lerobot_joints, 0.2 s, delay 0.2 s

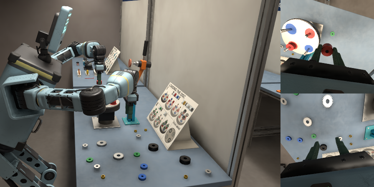R joints 126 41 -88 93 -84 97 -128, 543 -226 192, 0 0 -100, 0 100 0, 54. L joints 142 47 -94 115 -70 95 -112, 435 203 249, 0 0 -100, 0 100 0, 35. Torso joints 390. Base. Camera 247 -1392 719, 27 91 -32, 96 -27 6
{"right_j1.pos": 126.1, "right_j2.pos": 41.4, "right_j3.pos": -87.8, "right_j4.pos": 93.4, "right_j5.pos": -83.6, "right_j6.pos": 97.1, "right_j7.pos": -127.5, "right_grip.pos": 49, "left_j1.pos": 141.7, "left_j2.pos": 47.1, "left_j3.pos": -93.9, "left_j4.pos": 114.9, "left_j5.pos": -70.0, "left_j6.pos": 95.4, "left_j7.pos": -112.0, "left_grip.pos": 32, "t1.pos": 389.6, "forward.pos": 0.0, "left.pos": 0.0, "turn_left.pos": 0.0}

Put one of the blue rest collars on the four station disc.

{"right_j1.pos": 123.2, "right_j2.pos": 49.5, "right_j3.pos": -88.6, "right_j4.pos": 89.8, "right_j5.pos": -86.8, "right_j6.pos": 95.3, "right_j7.pos": -139.6, "right_grip.pos": 49, "left_j1.pos": 141.0, "left_j2.pos": 43.6, "left_j3.pos": -93.2, "left_j4.pos": 114.9, "left_j5.pos": -69.5, "left_j6.pos": 94.2, "left_j7.pos": -108.6, "left_grip.pos": 0, "t1.pos": 390.4, "forward.pos": -0.1, "left.pos": 0.1, "turn_left.pos": 0.0}
